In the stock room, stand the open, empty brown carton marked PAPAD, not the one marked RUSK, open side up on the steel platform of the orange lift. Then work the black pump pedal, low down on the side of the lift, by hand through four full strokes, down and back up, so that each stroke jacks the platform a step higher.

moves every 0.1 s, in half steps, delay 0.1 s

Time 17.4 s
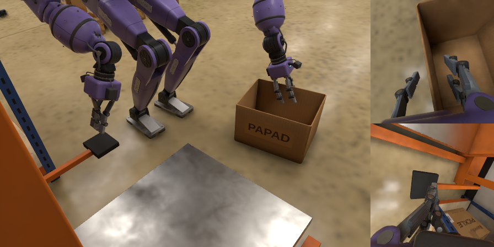C539 R418647439471591469438458434000e375546495 L606681520535591477446500416070e570555579

hold
L500500500500500500460
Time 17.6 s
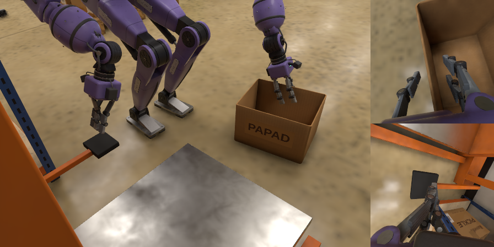C539 R418647439471591469438458434000e375546495 L606681520536591477446500416049e570555579

L500500500500500500460
hold
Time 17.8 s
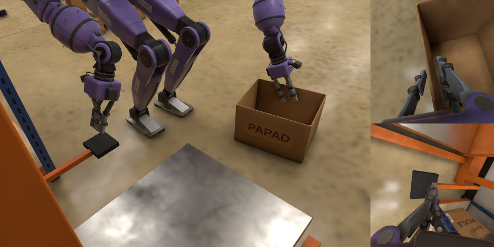C539 R418647439471591469438458434000e375546495 L606681520536591477446500416030e570555579

hold
hold
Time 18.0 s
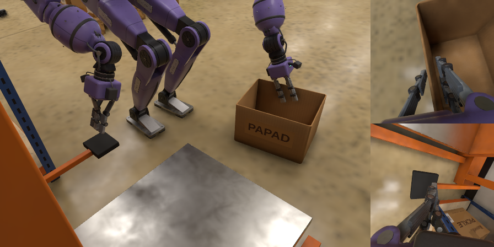C539 R418647439471591469438458434000e375546495 L606681520536591477446500416029e570555579

hold
hold
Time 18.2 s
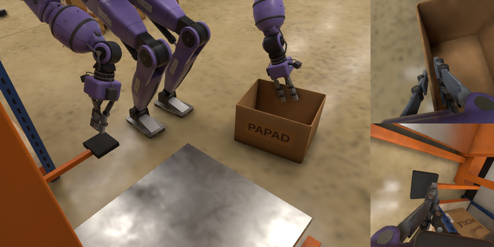C539 R418647439471591469438458434000e375546495 L606681520536591477446500416011e570555579

hold
hold
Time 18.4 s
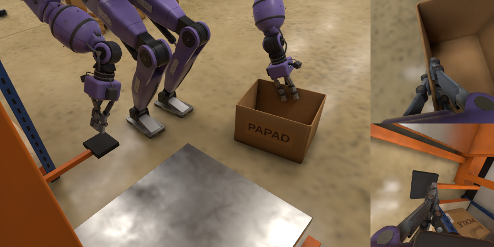C539 R418647439471591469438458434000e375546495 L606681520536591477446500416004e570555579

L498494499
L498470499
L498442496
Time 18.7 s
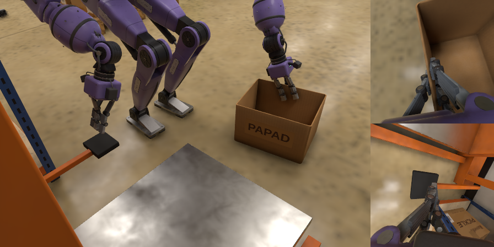C539 R418647439471591469438458434000e375546495 L606680520536591477445500416005e571553580

L490422482
L480412471
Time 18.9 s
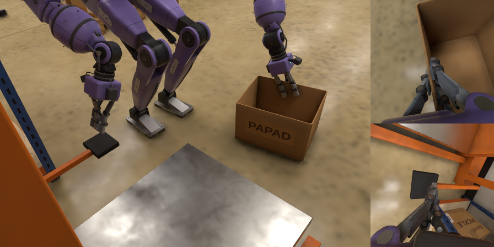C539 R418647439471591469438458434000e375546495 L606673519536591478446501416005e575548584

L471414459e522464522
L466420449
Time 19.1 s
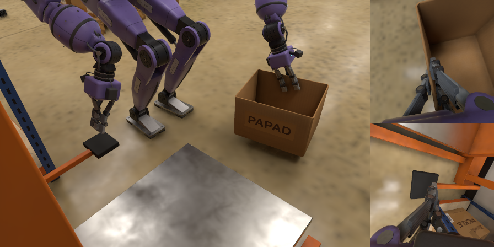C539 R418647439471591469438458434000e375546495 L603663516536591478446501416005e577544587

L461424444
L463424445
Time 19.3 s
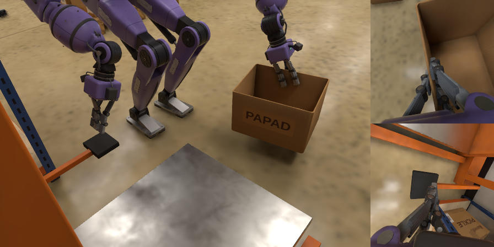C539 R418647439471591469438458434000e375546495 L599654510536591478446501416005e579542587

L466430449
L471442455
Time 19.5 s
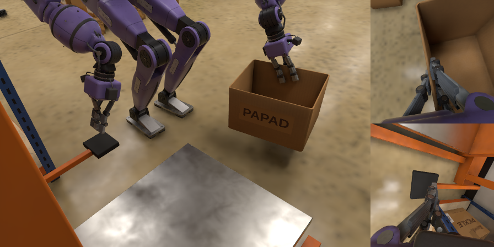C539 R418648439471591469438458434000e375546495 L596648506536591478446501416005e580541586

L483466474
L494488491
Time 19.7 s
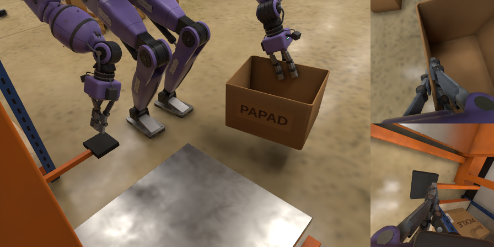C539 R418647439471591469438458434000e375546495 L592641500536591478446501416005e581540585

hold
hold
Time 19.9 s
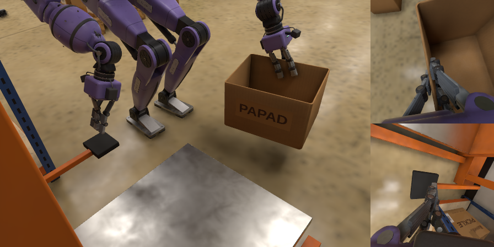C539 R418647439471591469438458434000e375546495 L592640500536591478446501416005e581540585

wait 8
L500498500496500502500
hold
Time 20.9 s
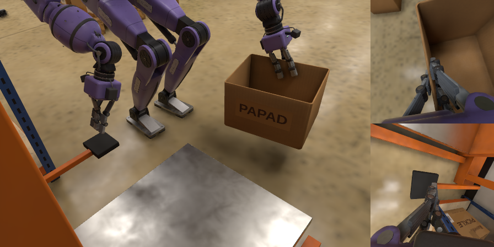C539 R418647439471591469438458434000e375546495 L592640500536591477446501416005e581540585

hold
L485500479
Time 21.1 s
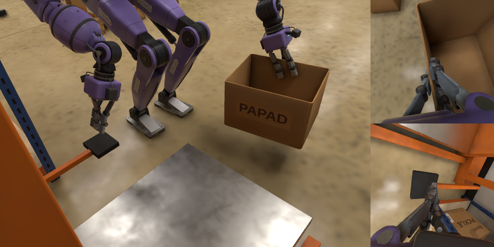C539 R418647439471591469438458434000e375546495 L592640500535591477446500416005e581540585

L462500447500502500500
L445500425500504500500
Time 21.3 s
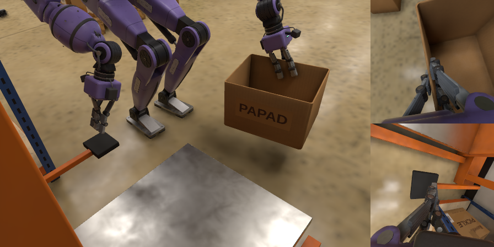C539 R418647439471591469438458434000e375546495 L590640497536591477445500416005e580543581

L439500419497504501500
L439500416496504502500
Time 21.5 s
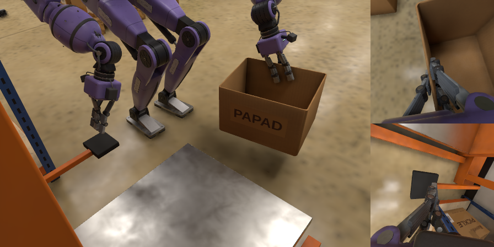C539 R418647439471591469438458434000e375546495 L583640488536590477444501417005e578549574

L439500416496506502500
L439500416496506502500
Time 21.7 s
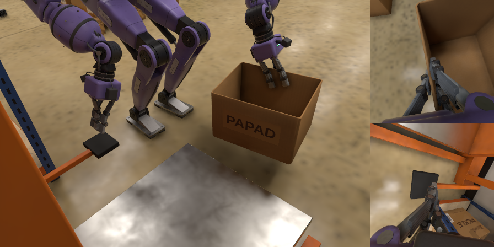C539 R418647439471591469438458434000e375546495 L576641479535591476443501418005e575553566

L438500418498506503500
L439498416
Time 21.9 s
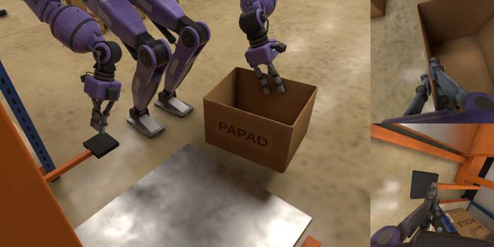C539 R418647439471591469438458434000e375546495 L570641469534590475441500419005e572557558

L439500416496504502500
L438500418497506501500
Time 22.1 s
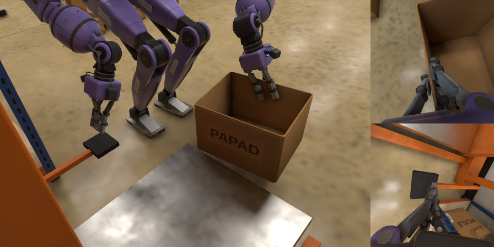C539 R418647439471591469438458434000e375546495 L565641462534591475440500420005e570559553

L438500418497506501500
L439498416496504502500
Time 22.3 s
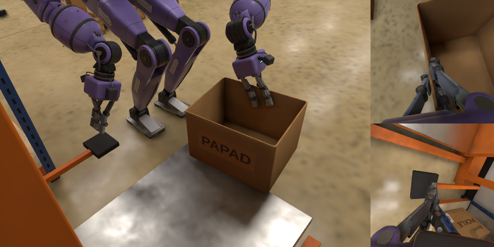C539 R418647439471591469438458434000e375546495 L556641451534590474438501421005e563562540

L439500416498506503500
L439498416
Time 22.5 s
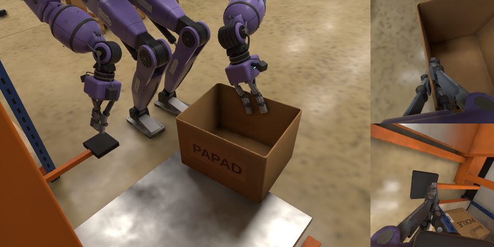C539 R418647439471591469438458434000e375546495 L549642442533591473437500422005e558563531

L439498416496504502500
L438498418496506502500
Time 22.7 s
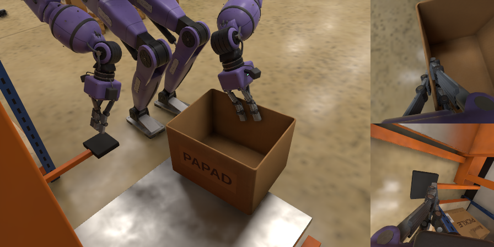C539 R418647439471591469438458434000e375546495 L542642432533591473436500423005e552563521

L439500419497506501500
L439500419497506501500
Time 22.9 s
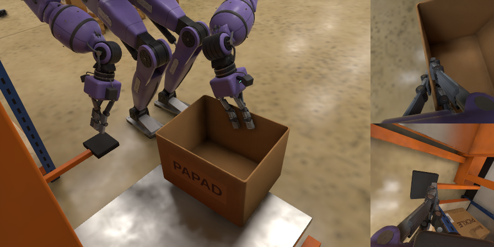C539 R418647439471591469438458434000e375546495 L536642423532591473434500425005e546562512

L439500419496506502500
L448508428
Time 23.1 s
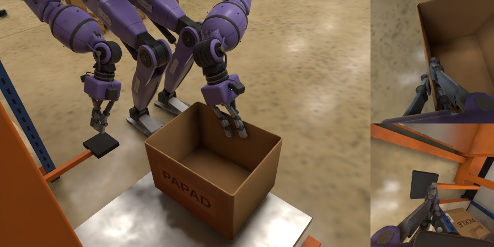C539 R418647439471591469438458434000e375546495 L529642414532590472433501426005e538559503

L460520446496504502500
L476530469
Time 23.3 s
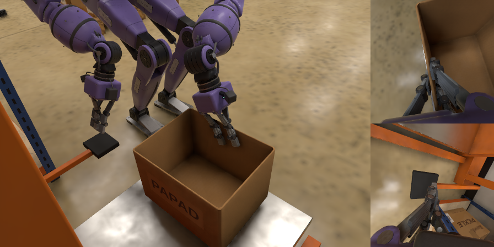C539 R418647439471591469438458434000e375546495 L524644407531591471432500427005e530556496

L490532489
L500526500
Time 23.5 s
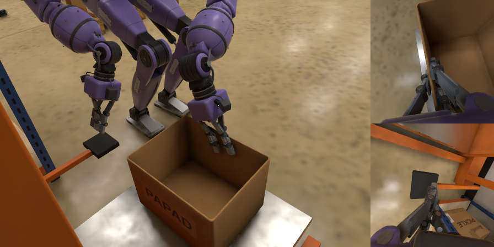C539 R418647439471591469438458434000e375546495 L521648404531590471431500427005e526555494

L502516501499500502540
L502508501503500499540
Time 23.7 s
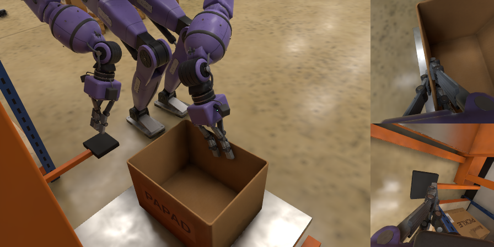C539 R418647439471591469438458434000e375546495 L522650404530591470431499427005e525555494

L500504500503500499540
L502504501500500500540
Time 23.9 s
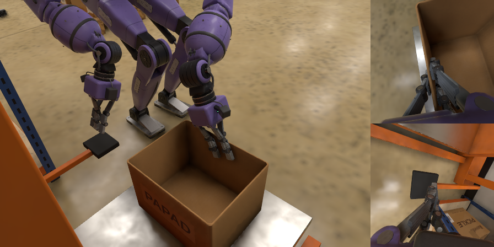C539 R418647439471591469438458434000e375546495 L521650404531591471431500427007e524555493

L502502501500500500537
hold
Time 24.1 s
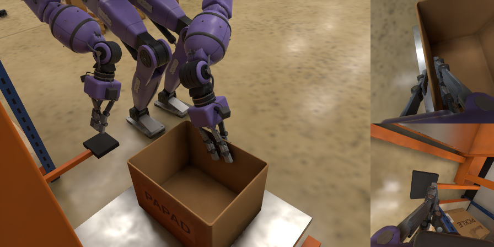C539 R418648439471591469438458434000e375546495 L522651404531591471431500427030e524555493

hold
L494480506
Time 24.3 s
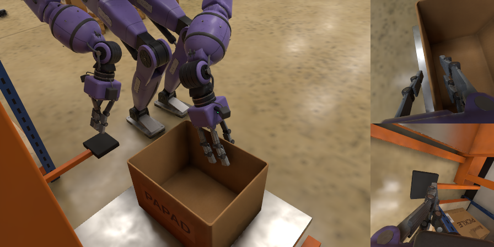C539 R418647439471591469438458434000e375546495 L522651404530591471431500427050e524555493

L485452514
L479430523
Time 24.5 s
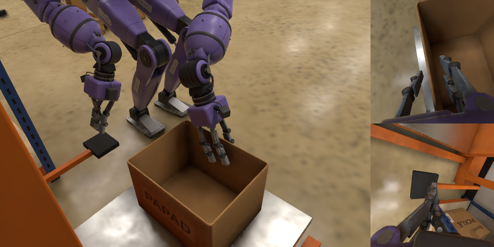C539 R418648439471591469438458434000e375546495 L521647405530591471431500427050e528557496

L474420527
L479418534
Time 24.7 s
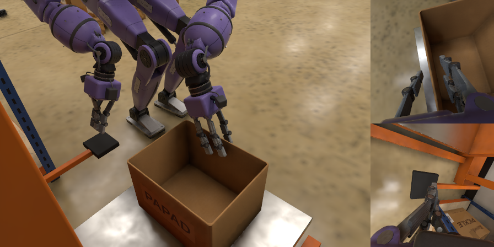C539 R418647439471591469438458434000e375546495 L518639408530591471431499427050e533558500

L490422543501500498540
L516442554501500498540
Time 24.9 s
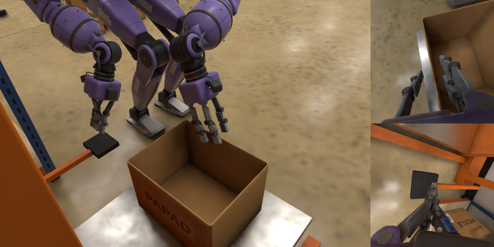C539 R418648439471591469438458434000e375546495 L516630412530591470431499428050e538560504

L543468564503498499540
L561486570503498499540
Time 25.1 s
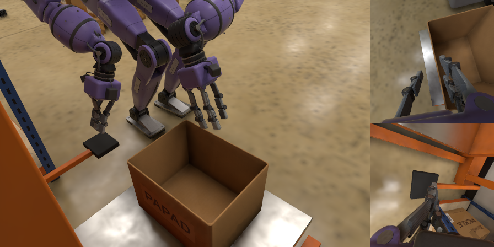C539 R418647439471591469438458434000e375546495 L519624418531590470431499428052e544561510

L565492570500500500540
L567494571500500500540
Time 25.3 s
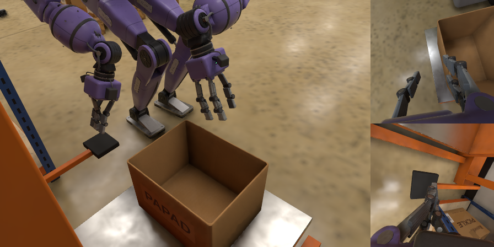C539 R418648439471591469438458434000e375546495 L525623425531590470431500427084e552562518

L567494571503498499538
L561494565
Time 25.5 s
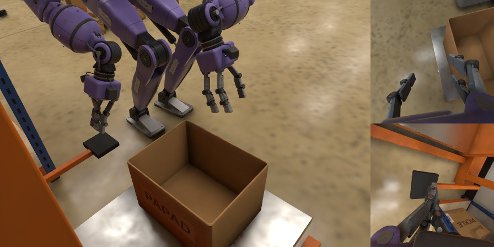C539 R418647439471591469438458434000e375546495 L533622433531590470431499428096e558562526

L551494554
L535496535
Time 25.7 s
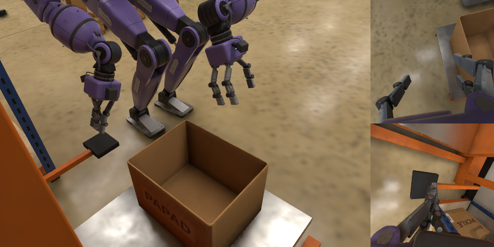C539 R418647439471591469438458434000e375546495 L538621439531591471431500427120e561561530

L515500514
L503502502500500500500
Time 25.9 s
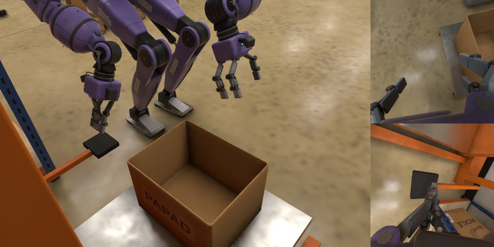C539 R418647439471591469438458434000e375546495 L542621443531591471431500427128e564560534

L500500500
hold
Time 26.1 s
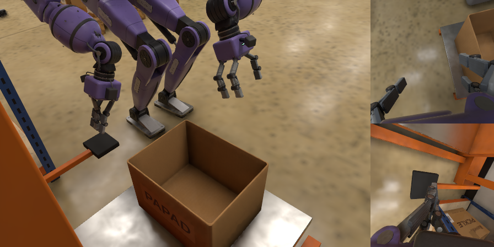C539 R418647439471591469438458434000e375546495 L542621443531591471431500427128e565560535

hold
hold
hold
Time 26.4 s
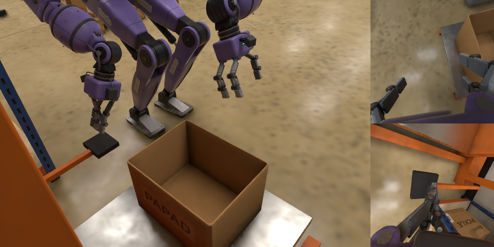C539 R418647439471591469438458434000e375546495 L542621443531591471431500427128e564561535

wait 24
R498506499
R497542501
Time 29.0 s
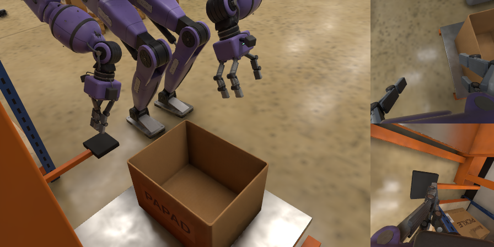C539 R417648439471591469438458434000e375546495 L542621443531591471431500427128e564560535

R495576504
R498576503
